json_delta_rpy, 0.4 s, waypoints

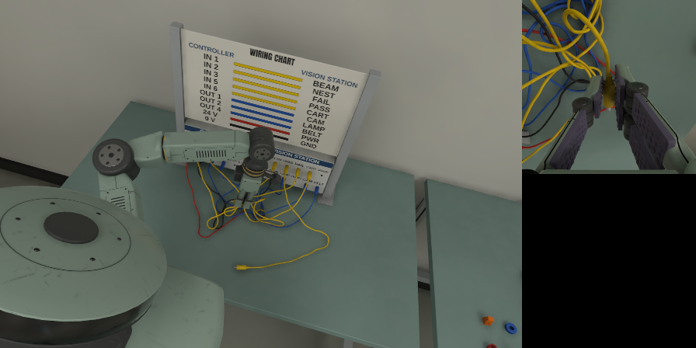R 649 -114 127, -2 11 -99, -98 -18 0, 12. Base. Camera -32 -233 1041, 66 8 -75, 24 -96 12

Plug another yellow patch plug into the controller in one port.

{"arm": {"position": {"x": 33.1, "y": 108.9, "z": 12.4}, "rotation": {"roll": 0.4, "pitch": -0.2, "yaw": -44.0}, "grip": 0.00}}
